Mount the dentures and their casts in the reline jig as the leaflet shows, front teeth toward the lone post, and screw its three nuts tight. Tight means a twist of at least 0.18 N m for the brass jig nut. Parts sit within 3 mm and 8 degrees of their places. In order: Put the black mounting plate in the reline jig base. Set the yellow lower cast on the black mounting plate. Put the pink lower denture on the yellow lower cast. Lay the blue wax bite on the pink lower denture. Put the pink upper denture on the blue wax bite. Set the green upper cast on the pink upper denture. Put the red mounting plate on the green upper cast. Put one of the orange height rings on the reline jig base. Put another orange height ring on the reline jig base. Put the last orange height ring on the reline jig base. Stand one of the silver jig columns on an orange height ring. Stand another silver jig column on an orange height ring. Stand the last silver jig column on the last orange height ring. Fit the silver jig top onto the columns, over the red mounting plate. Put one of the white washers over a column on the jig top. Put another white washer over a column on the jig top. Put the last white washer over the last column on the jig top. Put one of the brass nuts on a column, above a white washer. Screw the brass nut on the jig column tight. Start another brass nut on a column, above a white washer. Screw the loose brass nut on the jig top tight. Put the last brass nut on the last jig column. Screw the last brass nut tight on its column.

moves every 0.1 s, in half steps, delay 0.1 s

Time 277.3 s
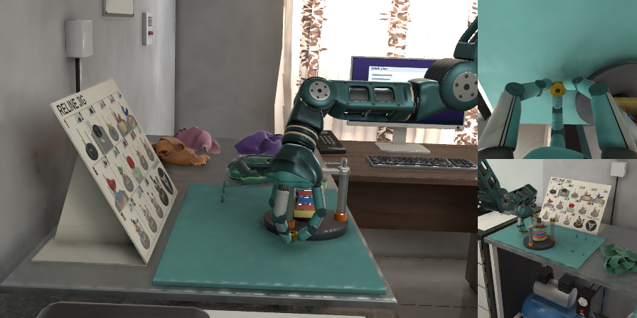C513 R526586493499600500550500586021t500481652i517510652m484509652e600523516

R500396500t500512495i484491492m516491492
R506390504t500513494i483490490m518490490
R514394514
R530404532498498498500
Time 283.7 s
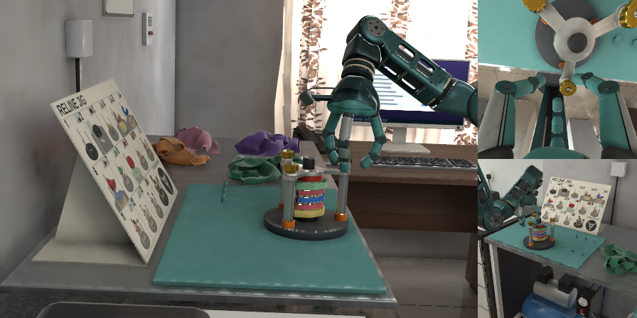C513 R555561519499600500541500591048t500469653i531518653m474515652e621533526

R518502530i494497499
R503502542i493496499
R484500532i497498499
R474500516i500500499
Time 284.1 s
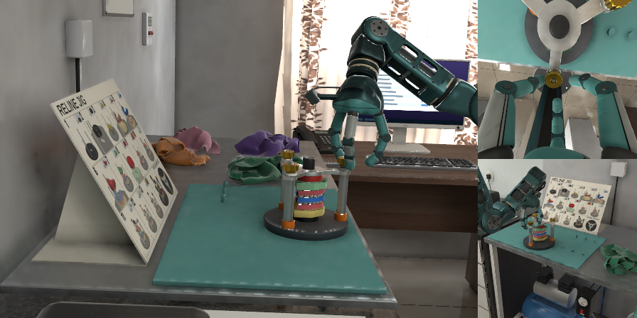C513 R558561525500600500541500591046t500467653i526515653m473516652e623533528

R470500516i501501500
R472500518t500504499
R466500502
R462500483t500506498
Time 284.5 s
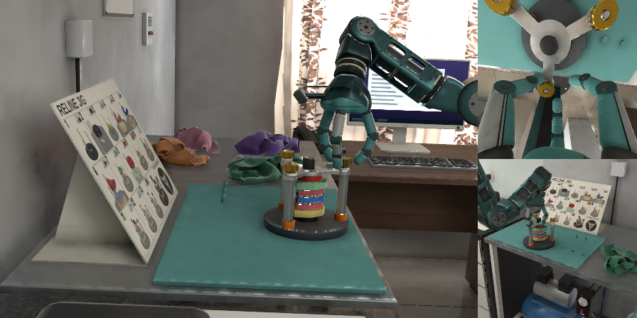C513 R552561528500600500541500591047t500466653i527515652m473516652e618532529

R480500472t500502499
R502500470t500499500
R504500468
R498500470m504497499
